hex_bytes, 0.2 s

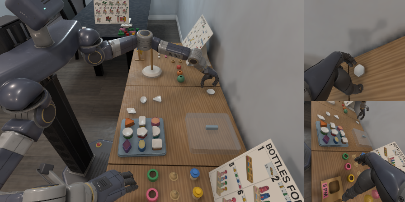R -125 546 187, 0 100 0, 68 0 73, 96, tips 15 -12 123, 21 106 124, 4 106 125, -13 107 122, -28 104 102. L 342 676 864, 1 100 0, -97 1 -22, 62, tips 15 -8 124, 24 -85 125, 6 -85 125, -10 -40 66, -21 -39 60. Camera 759, -1 68 73, 100 2 0

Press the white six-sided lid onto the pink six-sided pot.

80080080080080080000080080080080080080080080080080080080080080080077A69286F8058047B75B1800800800800800800800800800800800800800800800
